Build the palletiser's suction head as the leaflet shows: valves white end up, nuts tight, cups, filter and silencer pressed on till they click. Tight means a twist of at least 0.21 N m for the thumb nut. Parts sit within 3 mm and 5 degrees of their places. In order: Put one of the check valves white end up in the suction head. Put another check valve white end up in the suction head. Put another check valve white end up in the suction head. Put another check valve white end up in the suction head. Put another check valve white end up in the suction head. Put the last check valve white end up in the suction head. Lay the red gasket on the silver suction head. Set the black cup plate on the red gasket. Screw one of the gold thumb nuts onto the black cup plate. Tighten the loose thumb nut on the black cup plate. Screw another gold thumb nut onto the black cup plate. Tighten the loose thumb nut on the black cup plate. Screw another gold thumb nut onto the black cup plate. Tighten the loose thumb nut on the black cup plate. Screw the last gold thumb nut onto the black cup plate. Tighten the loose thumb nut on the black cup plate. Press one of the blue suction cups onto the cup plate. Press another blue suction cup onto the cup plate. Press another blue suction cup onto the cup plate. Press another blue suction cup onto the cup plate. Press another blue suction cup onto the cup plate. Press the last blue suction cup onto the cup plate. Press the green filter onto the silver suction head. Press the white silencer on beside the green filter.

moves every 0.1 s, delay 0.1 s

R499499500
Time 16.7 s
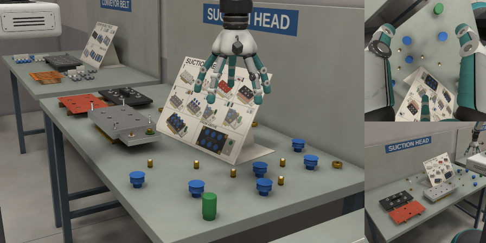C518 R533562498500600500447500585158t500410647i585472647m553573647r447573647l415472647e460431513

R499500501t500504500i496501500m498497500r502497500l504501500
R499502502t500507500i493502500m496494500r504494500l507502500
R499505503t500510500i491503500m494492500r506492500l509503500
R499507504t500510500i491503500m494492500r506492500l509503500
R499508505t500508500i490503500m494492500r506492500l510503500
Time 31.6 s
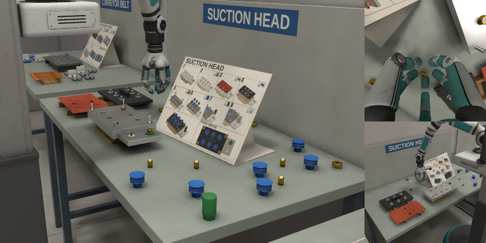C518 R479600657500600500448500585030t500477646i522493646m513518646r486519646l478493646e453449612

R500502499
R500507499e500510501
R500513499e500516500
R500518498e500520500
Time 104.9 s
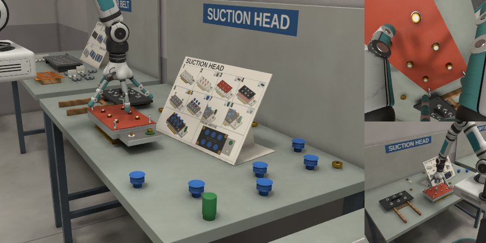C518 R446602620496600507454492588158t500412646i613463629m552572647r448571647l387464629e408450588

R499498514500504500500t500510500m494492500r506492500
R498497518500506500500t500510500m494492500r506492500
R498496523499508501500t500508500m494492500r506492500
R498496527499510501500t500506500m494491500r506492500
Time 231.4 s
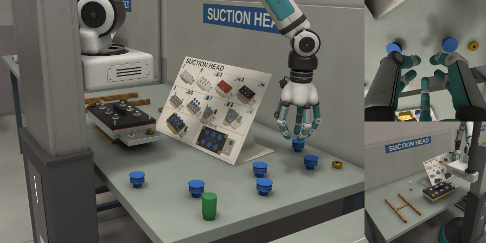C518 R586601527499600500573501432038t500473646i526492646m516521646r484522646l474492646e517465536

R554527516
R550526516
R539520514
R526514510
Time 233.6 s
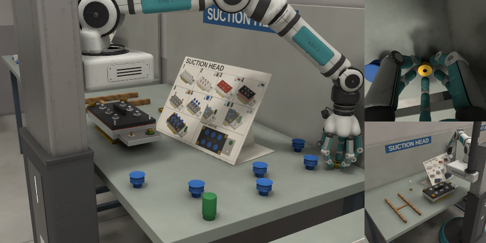C518 R620628538500600500572500430038t500473646i526492646m516521646r484522646l474492646e535507542

hold
R498499500
hold
Rt500501500i499500500m499499500r501499500
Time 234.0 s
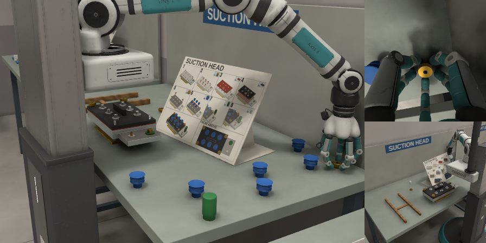C518 R619628538500600500572499430038t500473646i526492646m516521646r484522646l474492646e535507542

Rt500504500i496501500m497497500r502497500l504501500
Rt500504500r502497500
Rt500504500i496502500m497496500r503496500
Rt500504500i495502500m497496500r503496500l504501500
Rt500504500m497496500r503496500l504501500
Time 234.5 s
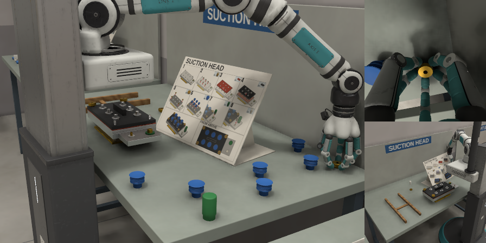C518 R619628538500600500572499430030t500477646i522493647m513519646r486519646l478493646e535507542

Rt500499500i495501500m501500500r500499500
Rt500501499i498500499m499498499r501498499l501500500
R499499500t500507497i492503495m494492495r506493495l507502496
Rt500512495i485505492m490486492r510487492l514505493
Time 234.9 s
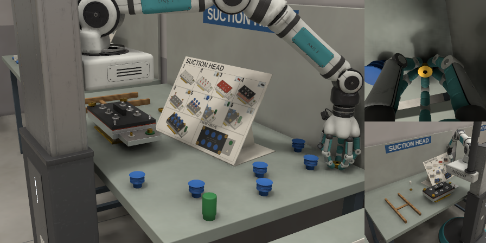C518 R620628538500600500572499430026t500479646i520494647m512517647r487517647l480493646e535507542

Rt500513493i482506489m488484489r512484489l517506489
Rm489485490r511485490l517505490
Ri483505490
Rt500512494
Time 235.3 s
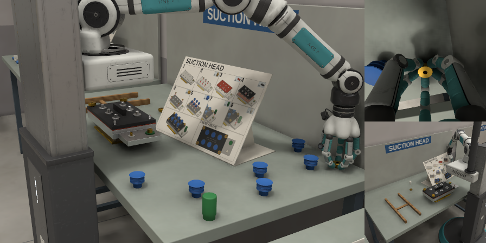C518 R620628538500600500572499430024t500480646i518494646m512516646r488516646l481494646e535507542

hold
R499496500
R498486499
R493475496
R480467487
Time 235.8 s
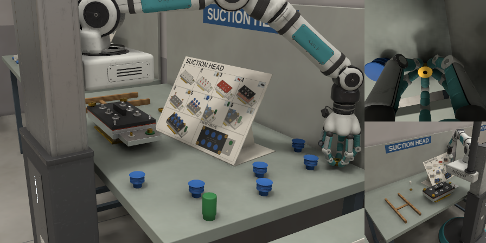C518 R619623537501600500572499430024t500480646i518494646m512516646r488516646l481494646e534501541

R466465478
R456471472
R454481472
R462490477
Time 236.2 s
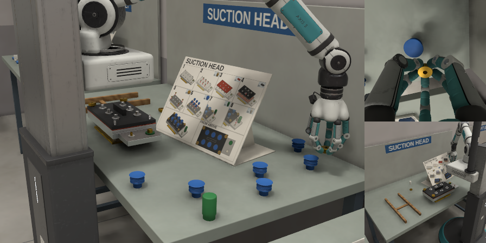C518 R601611527501600500572499430024t500480646i518494646m512516646r488516646l481494646e526479536

R473496485500500501500
R485499493
hold
Ri484505491m488485490r512485490l516504491
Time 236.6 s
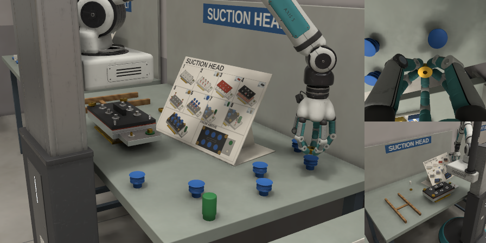C518 R594610523501600500572499431024t500480646i518494646m512516646r488516646l481494646e523474534

hold
hold
B495503500
B486509500
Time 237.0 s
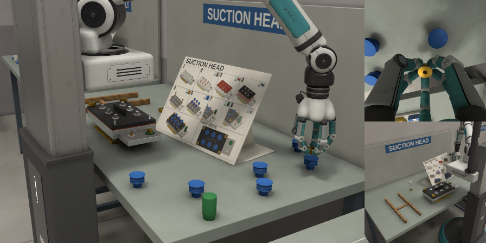C518 R594610523500600500572500430024t500480646i519494646m512516646r488516646l481494646e522474534

B477515500
R496496500 B468520500
B460525500
B454529500
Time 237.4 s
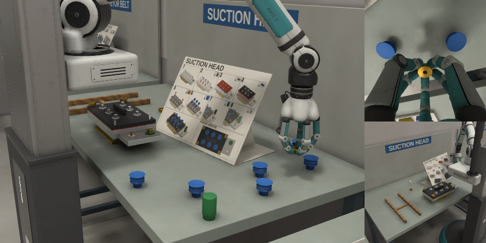C518 R580610523500600500572500430024t500480646i519494646m512516646r488516646l481494646e511474534

B449532500
B446533500
B445534500
B446534500
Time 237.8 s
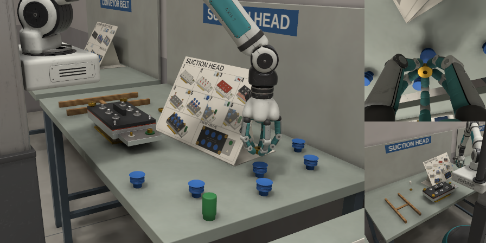C518 R553610523500600500572500430024t500480646i519494646m512516646r488516646l481494646e486474534

B448533500
B452530500
B458527500
Ri484505492m487486490 B465523500
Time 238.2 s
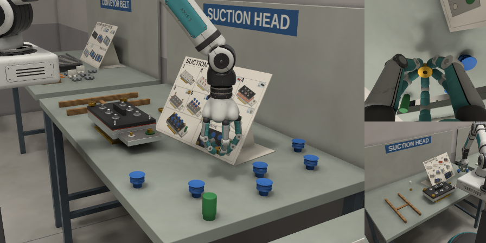C518 R526610523500600500572500430024t500480646i519494646m512516646r488516646l481494646e459474534

B473517500
B482511500
B491506500
hold
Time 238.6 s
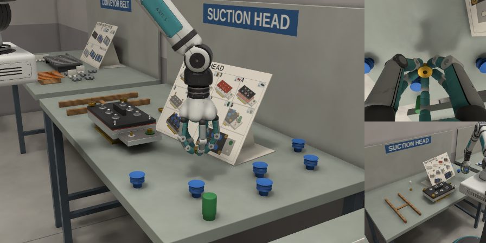C518 R514610523501600500572499430024t500480646i519494646m511516646r488516646l481494646e444474534

hold
hold
hold
hold
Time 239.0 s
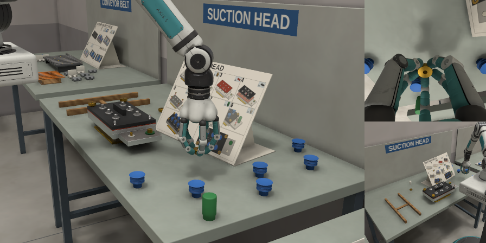C518 R514610523500600500572500430024t500480646i519494646m511516646r488516646l481493646e443474534

R494496509500492500500
R489494518500482500500
R486492526500472500500
R484490530500464500500
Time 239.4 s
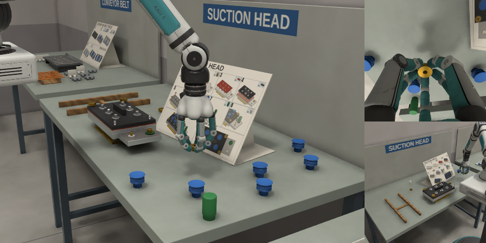C518 R511608530500600500587500451024t500480646i519494646m511516646r488516646l481493646e441471538

R483490530500459500500t500513493i484504491m488485489r512486490l515505492
R484491527500457500500
R485492526500457500500
R485492525500457500500
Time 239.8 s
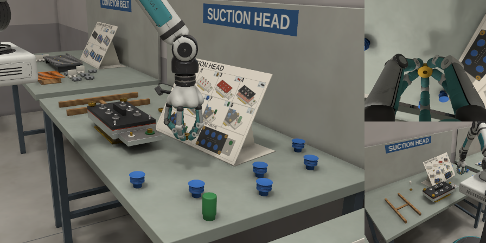C518 R505605541501600500600499505024t500480646i518494646m511516646r488516646l481494646e438466543

R486492524500457501500
R487492524500457501500
R487493523500457500500
R487493522500457500500
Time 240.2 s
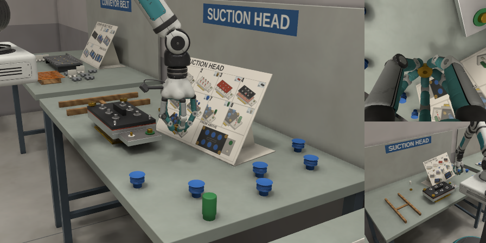C518 R499602552500600500575500566024t500480646i518494646m512516646r488516646l481494646e434461548

R487493522500457501500
R487493521500457501500
R488493521501457500500
R488494521501457500500
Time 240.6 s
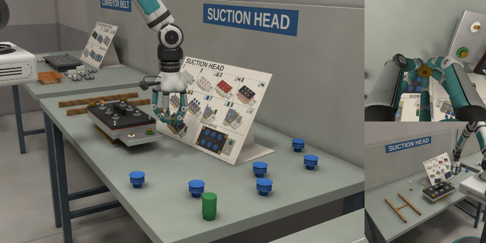C518 R494599562500600500519500598024t500480646i518494646m512516646r488516646l481494646e431458553

R488494521500457500500
R487494521500457500500
R488494522500457500500
R487494523500457500500
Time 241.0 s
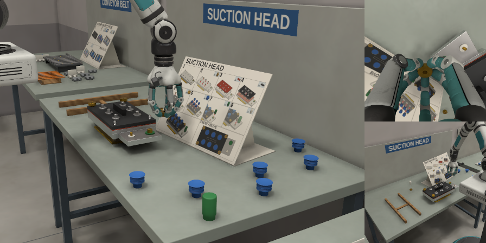C518 R489597572500600500454500589024t500480646i518494646m512516646r488516646l481494646e427455558

R486493524501457500500
R486492525501457500500
R484491528500457500500
R482491530500458500500l516503491
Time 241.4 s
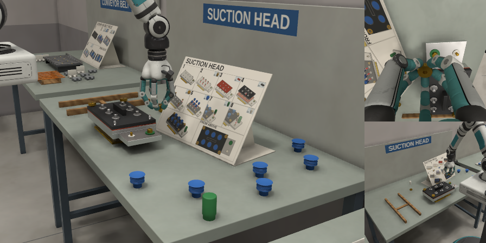C518 R483594583500600500409500541024t500480646i518494646m512516646r488516646l481494646e423452563

R484493528500462500500
R486496524500469501500
R489502518501481501500
R493508512501492500500
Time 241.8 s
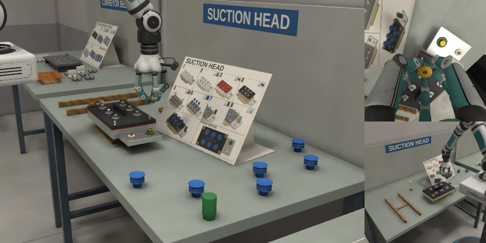C518 R477592596500600500401500490024t500480646i518494646m512516646r488516646l481493646e418450568

R496507505
hold
hold
hold
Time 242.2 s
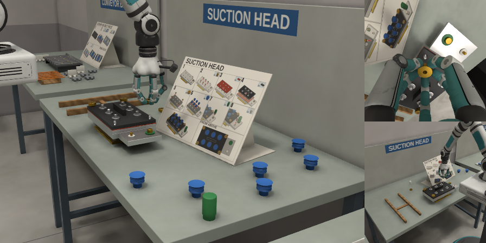C518 R476595598500600500401500486024t500480646i518494646m512516646r488516646l481493646e419452570

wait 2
R501499498
R501499498500499500500
hold
Rt500514493l515504492
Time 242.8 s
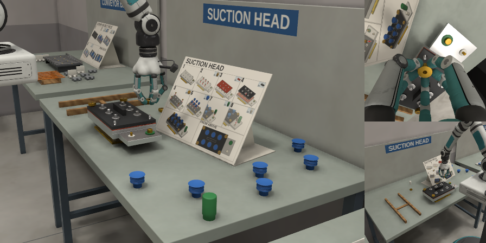C518 R476595598500600500401500486024t500480646i518494646m512516646r488516646l481493646e419452570

hold
R499500499
R499507499500500499500
R499515499
R499519499500500498500
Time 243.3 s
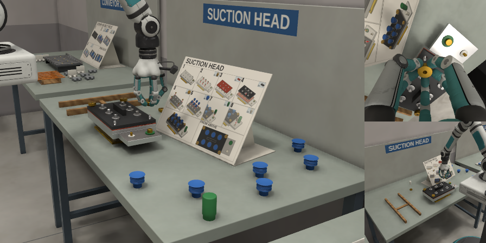C518 R476598598501600500401501485024t500480646i518494646m512516646r488516646l481493646e421453571

R500518499
R499513499
R499509499
R499506499
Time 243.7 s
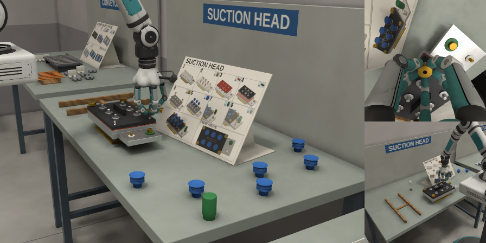C518 R476604598502600500401502485024t500480646i518494646m512516646r488516646l481493646e424456573

R500505499
R500503499
hold
Rt500514492i485505492
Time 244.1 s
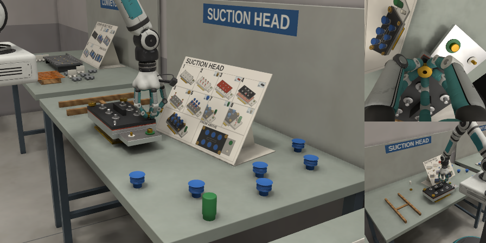C518 R476607598502600500401502485024t500480646i518494646m511516646r488516646l481493646e425458574

hold
R499499499500504499500i486504493m489487491r511487491l514504493
R499499499500521499500t500513493i488504494m489488491r511488492l513504493
R499499499500538500500t500512494i489504494m490489492r510489493l512503494
R500499499500547500500r509489493
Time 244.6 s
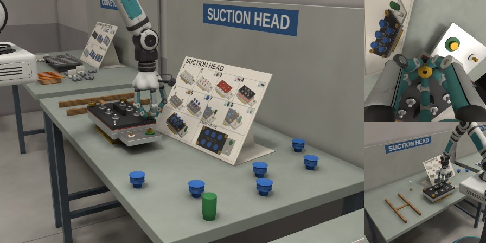C518 R476607598503600499400503499024t500480646i518493646m512515646r488516646l480494646e425458574

R500499499500549500500t500511494i490504495m490490493l511502495
R499499499501550500500r508490493
R500499499501550500500i491504495
R500499499500550500500r508490494
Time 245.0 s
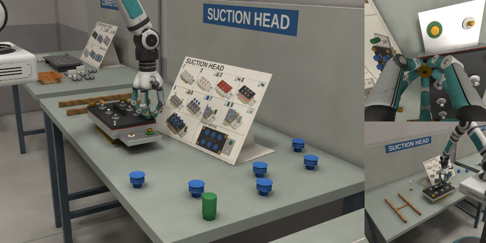C518 R476607598502600498426502567024t500480646i519493647m512516646r488516646l480494646e425458574

R500499500500551500500m491490493
R500499499500552500500t499510495i491503496
R500499499500552500500l511502495
R500499499500552500500
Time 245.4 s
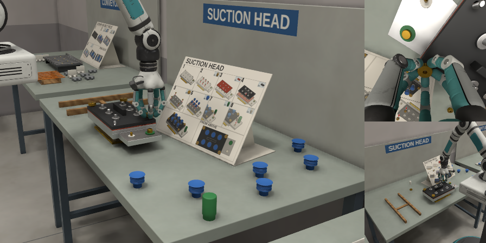C518 R476607598500600498494502600025t500480646i519494647m512516646r488517646l480494646e426459574

R500499499500553500500
R500499499500554500500
R500499499500555500500
R500499499500555500500
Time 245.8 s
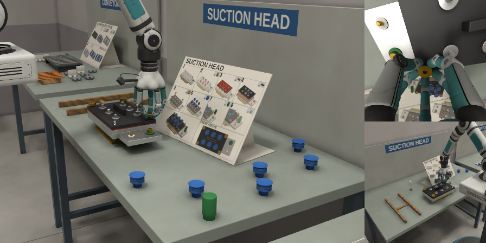C518 R476607598498600499576502565024t500480646i519494647m512516646r488516646l480494646e426459574

R500499499500554500500
R500499499501553500500
R500500498501553500500
R499500498500553500500
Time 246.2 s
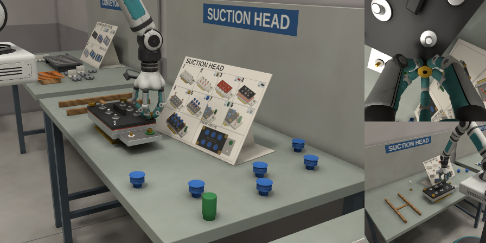C518 R476607598498600500600502498024t500480646i519494647m512516646r488516646l480494646e426459573

R499499499500552500500m490491494r507490495l511501495
R499500499500551500500
R499500499500550500500
R499500499500550500500
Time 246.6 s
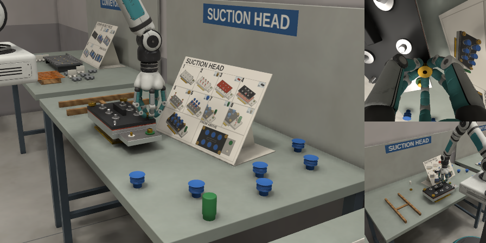C518 R476607598499600502568502427024t500479646i519494647m511516646r488516647l481493646e426459573

R499500499501550500500
R499500499501550500500
R499500499500549500500
R499500499500548500500
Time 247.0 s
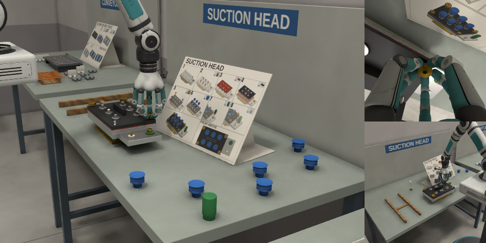C518 R476607598501600503499503400024t500479646i519494647m511516646r487516647l481493646e426458573

R499500499500548500500r508491494l510503495
R499500499500548500500
R499500499500535500500
R499500499500515500500
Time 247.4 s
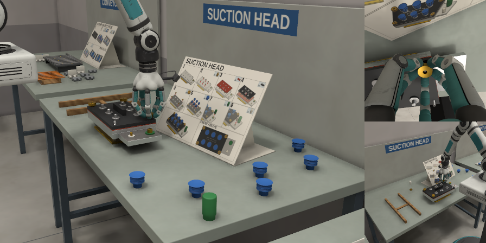C518 R476607598502600501427502431024t500479646i519494647m511516646r488516646l480493646e425458573

hold
hold
Rt500507497i493502497m494493496r506493496l507502497
R499500499501498500500t500502499i498501499m498498499r502498499l502501499
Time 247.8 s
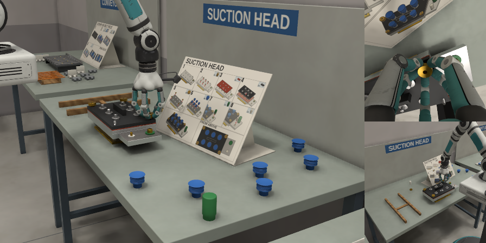C518 R476607598502600501423502437024t500479646i519494647m511516646r488516646l480493646e425458573

R500500499501497500500t500499500i501500500m500501500r500501500l499500500
R500500499500494500500m500501500
R500500499500477499500t500499500i501500500r500501500l499500500
R500500499500460499500i501499500m501501500r500501500
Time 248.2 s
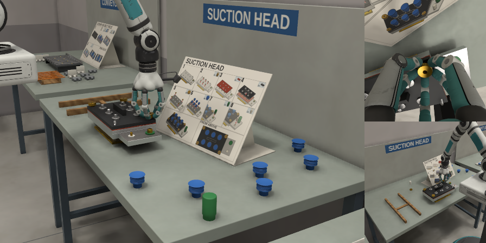C518 R476607598502600501429502430028t500478647i521494647m512518647r487517647l479493647e426458573

R500499499500453500500t500497500i503498500m502503500r498503500l497499500
R500499499500451500500t500496499i505498499m504505499r497504499l495499499
R500499499500450500500t500497500m503504500r498503500l496499500
R500499499500449500500t500498500m502502500
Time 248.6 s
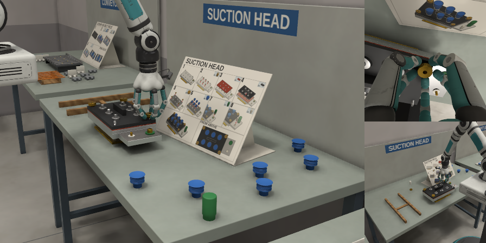C518 R476607598501600502493502400035t500474646i524492647m515521646r485520646l476492646e426458573

R500499499500449500500i501500500
R499499499500449500500r500501500
R499499499499448500500
R499499500499448500500
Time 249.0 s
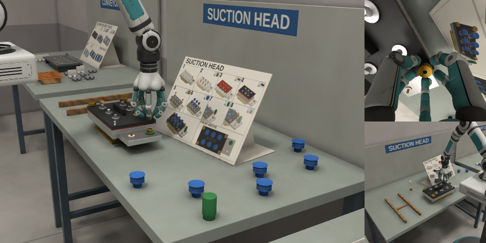C518 R476607598499600502566502425038t500473646i526492646m516522646r484522647l474492646e426459573

R499499500500448500500
R500499499500447500500
R500499499500447500500
R499499499500448500500
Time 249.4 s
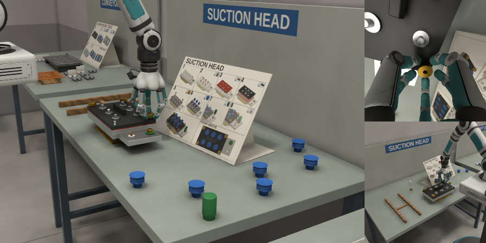C518 R476607598499600500600501496038t500473646i526492646m516522646r484522647l474492646e426459574

R499499499500448500500
R500498499500447500500
R500499499500447500500
R499499499501448500500
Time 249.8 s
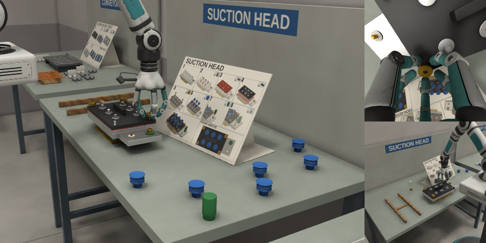C518 R476607598499600499572501569038t500473646i526492646m516522646r484522647l474492646e426459574

R499499499501448500500
R500499499500448499500
R499499499500448499500
R499499499500449500500
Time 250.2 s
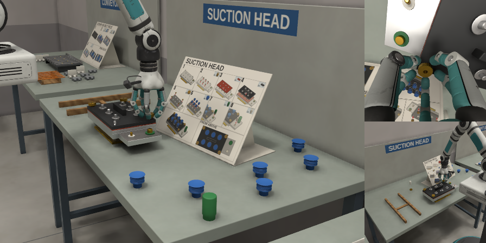C518 R476607598500600499500501600038t500473646i526492646m516522646r484522647l474492646e426459574

R500499499500450500500
R500499499500450500500
R499499499500450500500
R499499499500450500500
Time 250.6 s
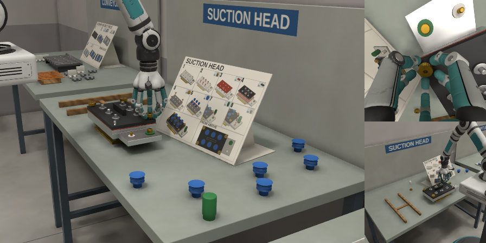C518 R476607598500600499430501572038t500473646i526492646m516522646r484522647l474492646e426459574

R500499499500450500500
R500499499500450500500
R499499499500450500500
R499499499500463500500
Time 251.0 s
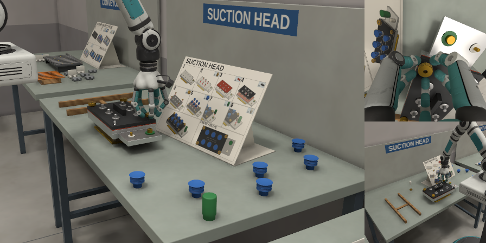C518 R476607598500600500400500503038t500473646i526492646m516522646r484522647l474492646e426458574

R500499499500484500500
hold
R499499499501500500500
hold
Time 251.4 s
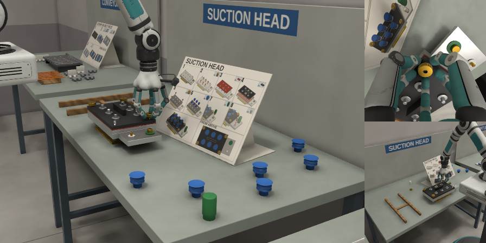C518 R476607598500600500402500479038t500473646i526492646m516522646r484522647l474492646e425458574

R500499499500500500500
hold
Rr500499500
R499499499500501500500t500503500i497501500m498497500r502497500l503501500
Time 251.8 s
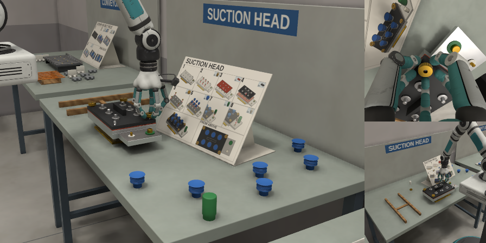C518 R476606598500600500402500479038t500473646i526492646m516522646r484522647l474492646e425458574

R499499498500502500500t500505500i496501500m497496500r503496500l504501500
R499499499500502500500i496501500r503496500l505501500
R500500499500502500500t500505500i496501500m497496500r503496500l505502500
R500500499500503500500t500505500i496501500m497496500r503496500l505502500
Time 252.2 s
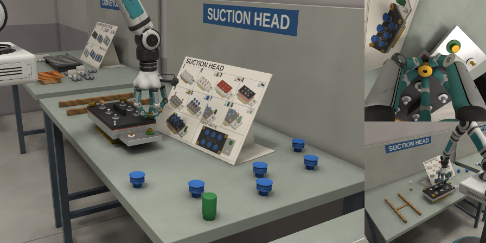C518 R476606598500600500402500481029t500477647i522493646m513519647r487518647l478493647e425458574

R499499499500503500500t500499500i495501500m497496500r500499500l505502500
R499499499500515500500i495502500m500500499l500500499
R499500499501535500500t500505498i496502498m497496497r504495497l505501497
R500500499501547500500t500509497i492503495m494492495r507491495l510503495
